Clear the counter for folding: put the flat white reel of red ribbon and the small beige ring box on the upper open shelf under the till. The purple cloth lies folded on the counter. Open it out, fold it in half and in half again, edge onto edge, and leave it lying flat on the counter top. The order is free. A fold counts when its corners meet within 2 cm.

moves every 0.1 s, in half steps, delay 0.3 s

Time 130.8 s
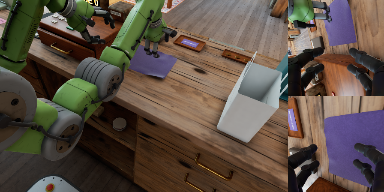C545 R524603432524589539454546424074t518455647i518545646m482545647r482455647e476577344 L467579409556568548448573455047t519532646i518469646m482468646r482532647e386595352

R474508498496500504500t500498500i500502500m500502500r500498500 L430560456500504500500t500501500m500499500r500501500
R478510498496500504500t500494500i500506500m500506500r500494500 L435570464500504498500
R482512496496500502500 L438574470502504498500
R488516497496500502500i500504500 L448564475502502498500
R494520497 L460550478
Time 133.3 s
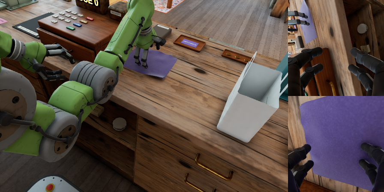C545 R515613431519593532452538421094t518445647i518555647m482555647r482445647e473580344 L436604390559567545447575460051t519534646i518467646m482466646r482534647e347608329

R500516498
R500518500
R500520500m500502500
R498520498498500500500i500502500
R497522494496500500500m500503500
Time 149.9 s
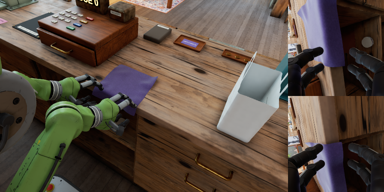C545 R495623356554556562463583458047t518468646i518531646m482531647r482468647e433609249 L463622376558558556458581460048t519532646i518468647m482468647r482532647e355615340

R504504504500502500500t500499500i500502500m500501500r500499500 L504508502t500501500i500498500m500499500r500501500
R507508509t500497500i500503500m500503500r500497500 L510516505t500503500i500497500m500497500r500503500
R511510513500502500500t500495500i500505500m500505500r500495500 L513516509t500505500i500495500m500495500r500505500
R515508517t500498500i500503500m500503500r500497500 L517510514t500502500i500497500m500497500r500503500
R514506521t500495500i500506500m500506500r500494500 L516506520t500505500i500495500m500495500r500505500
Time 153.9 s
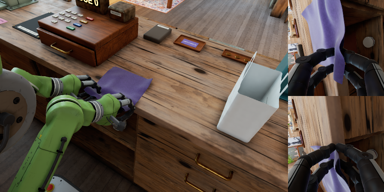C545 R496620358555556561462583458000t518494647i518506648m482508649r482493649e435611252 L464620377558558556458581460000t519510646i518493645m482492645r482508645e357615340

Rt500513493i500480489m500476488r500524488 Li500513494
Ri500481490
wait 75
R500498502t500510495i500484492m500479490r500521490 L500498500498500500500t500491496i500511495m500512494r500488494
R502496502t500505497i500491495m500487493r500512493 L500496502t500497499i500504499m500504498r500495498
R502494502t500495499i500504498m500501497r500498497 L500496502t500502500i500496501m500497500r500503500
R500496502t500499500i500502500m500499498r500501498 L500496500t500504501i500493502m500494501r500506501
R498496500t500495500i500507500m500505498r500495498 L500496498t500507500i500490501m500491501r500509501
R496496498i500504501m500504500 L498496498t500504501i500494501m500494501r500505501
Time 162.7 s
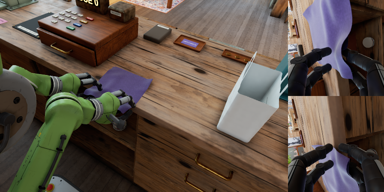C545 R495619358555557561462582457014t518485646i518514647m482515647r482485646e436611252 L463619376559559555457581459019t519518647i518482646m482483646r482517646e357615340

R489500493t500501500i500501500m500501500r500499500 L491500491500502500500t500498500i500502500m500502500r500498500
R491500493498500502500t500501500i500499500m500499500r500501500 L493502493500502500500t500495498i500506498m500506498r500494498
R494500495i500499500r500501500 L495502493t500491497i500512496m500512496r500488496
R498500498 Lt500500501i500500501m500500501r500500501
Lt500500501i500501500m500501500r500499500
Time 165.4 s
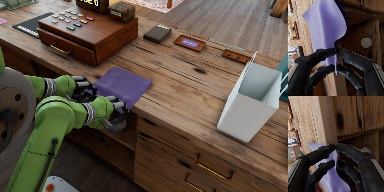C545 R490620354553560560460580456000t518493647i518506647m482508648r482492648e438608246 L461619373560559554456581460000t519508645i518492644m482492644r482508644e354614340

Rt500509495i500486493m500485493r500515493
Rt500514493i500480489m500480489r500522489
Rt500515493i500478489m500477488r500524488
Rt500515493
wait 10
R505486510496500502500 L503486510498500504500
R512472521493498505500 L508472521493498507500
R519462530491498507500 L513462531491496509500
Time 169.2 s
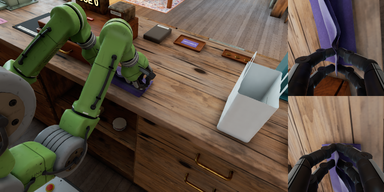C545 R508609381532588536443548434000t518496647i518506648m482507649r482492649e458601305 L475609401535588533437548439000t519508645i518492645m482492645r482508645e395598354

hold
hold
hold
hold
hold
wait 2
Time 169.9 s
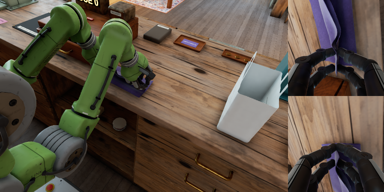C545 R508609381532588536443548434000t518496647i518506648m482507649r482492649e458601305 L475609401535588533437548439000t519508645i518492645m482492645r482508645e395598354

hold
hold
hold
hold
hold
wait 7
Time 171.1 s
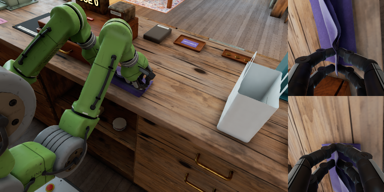C545 R508609381532588536443548434000t518496647i518506648m482507649r482492649e458601305 L475609401535588533437548439000t519508645i518492645m482492645r482508645e395598354

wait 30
R504500504 L500500502
R507500509t500514493r500523488 Lm500512495r500488494
R507500509t500509495i500484492m500483491r500517491 L502500504500498498500t500493497i500510496m500510496r500490495
R505500507502500500500t500504497i500492495m500491495r500510495 L504500504t500494497i500509496m500509496r500490496
R504498504502500498500t500494499i500504498m500502498r500498498 L504498504502500498500t500496499i500506498m500506498r500494498
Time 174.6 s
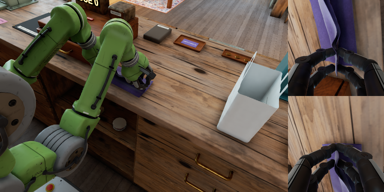C545 R509610382532588536443548434000t518496647i518506648m482507649r482492649e459601306 L475610401535588533437548439000t519508645i518492645m482492645r482508645e395598354

R502496504502500496500t500499499i500500498m500498498r500502498 L503498506t500502500i500499500m500499500r500501500
R503498508504500496500t500495500i500505499m500503498r500496498 L503498508504500496500t500507501i500492502m500493502r500507501
R505498510t500498500i500503500r500497499 L505498508t500505501i500493502m500494502r500506501
R507496511504500496500t500492500i500508500m500509499r500491499 L507498511502500496500t500508501i500490501m500491501r500509501
R507496513504500496500t500497500i500503500m500504500r500497500 L507498513504500496500t500503500i500496500m500496500r500504500
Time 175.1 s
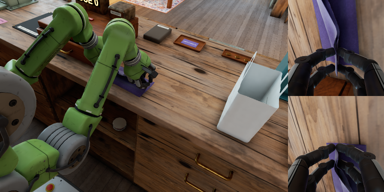C545 R511610384533586538443550435000t518492646i518508646m482509647r482491647e459601307 L477610403536586535438550440004t519511646i518491645m482490645r482510645e396598354

R507498515504500496500t500493500i500507500m500507501r500494500 L509496515504500496500t500506500i500494500m500493500r500507500
R509496517504500496500t500497500i500504500m500503501r500497501 L511494517504500496500t500502500i500497500m500497500r500503500
R511492517504500496500t500492500i500509500m500508500r500492500 L511494517502500496500t500506500i500494500m500494500r500506500
R511488517t500497500i500504500m500503500r500497500 L509490517502500496500t500503500i500497500m500497500r500503500
R509484515504500498500t500493500i500507500m500507500r500493500 L507482515504500496500t500505500i500494500m500494500r500505500
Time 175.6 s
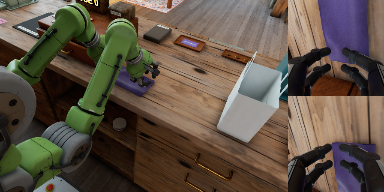C545 R514609389535584541445554436017t518483646i518516646m482517646r482484646e461602309 L480609407539584538439554441023t519519646i518481646m482481646r482520646e397599356

R505476510504500496500t500497500i500503500m500503500r500497500 L505474510504500496500i500497500m500497500
R506464505t500493500i500508500m500508500r500492500 L503464506t500505500i500494500m500494500r500506500
R504456500t500498500i500503500m500503500r500497500 L498456504t500503500i500497500m500497500r500503500
R503448492502500498500t500494500i500507500m500507500r500493500 L492448497502500498500t500505500i500494500m500494500r500505500
R497442486504500498500t500497500i500503500m500503500r500497500 L489442491502500496500t500503500i500497500m500497500r500503500
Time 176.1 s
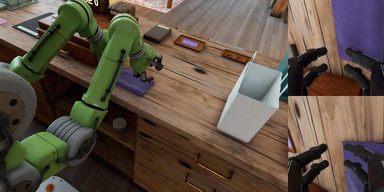C545 R516604392537582543446557438033t518475647i518524646m482524646r482476646e463600313 L482604411541582540441557443035t519526647i518474646m482475647r482526646e400596358

R494442479504500496500t500493500i500507500m500507500r500493500 L485444485502500496500t500506500i500494500m500494500r500506500
R492446475t500498500i500503500m500502500r500497500 L484448480502500496500t500503500i500498500m500497500r500503500
R492456477502500496500t500494500i500506500m500506500r500494500 L483456482504500496500t500505500i500494500m500494500r500506500
R492466481 L485466485t500504500i500496500
R495480490502500498500 L491480491
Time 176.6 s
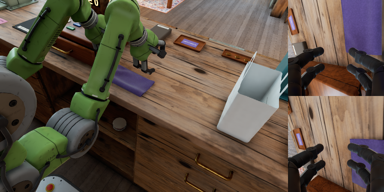C545 R516589389539580546448560439048t518468647i518532646m482532646r482468646e464594314 L480589409543580541443560444049t519533647i518468646m482468647r482532646e401591358

L496494498500500500500
L500500500
hold
R498498498
hold
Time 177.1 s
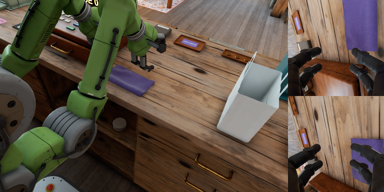C545 R516585386540579547448562440056t518464647i518536646m482536646r482464646e464593313 L478585407544579542443561445056t519536646i518464646m482464647r482536646e401589357

R496498496 L496498496
L496498496
L496498498
hold
hold
hold
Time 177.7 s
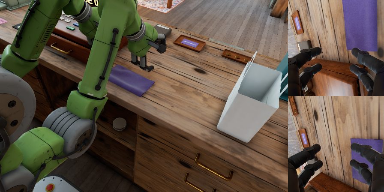C545 R515585386540579547448562440056t518464647i518536646m482536646r482464646e464593313 L478584407544579542443561445056t519536646i518464646m482464647r482536646e401589357

hold
hold
hold
hold
hold
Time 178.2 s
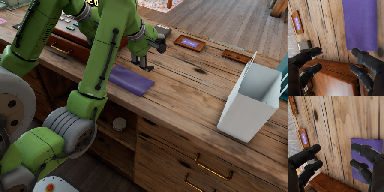C545 R516585386540579547448562440056t518464647i518536646m482536646r482464646e464593313 L478584407544579542443561445056t519536646i518464646m482464647r482536646e401589357

hold
hold
hold
hold
hold
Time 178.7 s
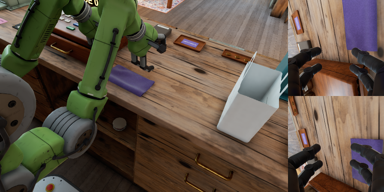C545 R516585386540579547448562440056t518464647i518536646m482536646r482464646e464593313 L478584407544579542443561445056t519536646i518464646m482464647r482536646e401589357

done
